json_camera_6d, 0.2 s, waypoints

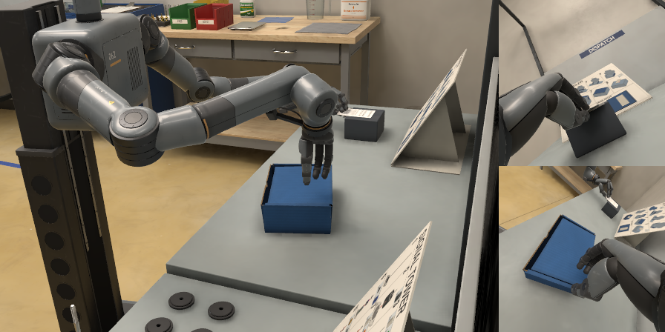R 136 20 1238, -5 95 29, 30 -27 92, 31, tips 17 23 124, 26 71 125, 6 70 124, -15 70 121. L 308 -190 1848, 73 62 -30, -41 74 54, 0, tips 17 -37 123, 24 -51 125, 6 -54 124, -13 -54 121. Base. Camera 1477, -5 -91 -41
{"right": {"position": [0.136, 0.020, 1.238], "rotation": [-0.952, -0.137, 0.275, 0.303, -0.266, 0.915], "gripper": 0.031, "thumb": [0.017, 0.023, 0.124], "index": [0.026, 0.071, 0.125], "middle": [0.006, 0.070, 0.124], "ring": [-0.015, 0.070, 0.121]}, "left": {"position": [0.308, -0.190, 1.848], "rotation": [-0.553, 0.271, -0.788, -0.409, 0.735, 0.540], "gripper": 0.000, "thumb": [0.017, -0.037, 0.123], "index": [0.024, -0.051, 0.125], "middle": [0.006, -0.054, 0.124], "ring": [-0.013, -0.054, 0.121]}, "base": [0.000, 0.000, 0.000]}

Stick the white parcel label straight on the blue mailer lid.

{"right": {"position": [0.136, 0.020, 1.239], "rotation": [-0.952, -0.137, 0.275, 0.303, -0.266, 0.915], "gripper": 0.031, "thumb": [0.017, 0.023, 0.124], "index": [0.026, 0.070, 0.124], "middle": [0.006, 0.071, 0.125], "ring": [-0.015, 0.070, 0.121]}, "left": {"position": [0.308, -0.189, 1.849], "rotation": [-0.553, 0.269, -0.789, -0.413, 0.734, 0.540], "gripper": 0.000, "thumb": [0.018, -0.046, 0.120], "index": [0.023, -0.045, 0.123], "middle": [0.006, -0.052, 0.123], "ring": [-0.013, -0.051, 0.120]}, "base": [0.000, 0.000, 0.000]}
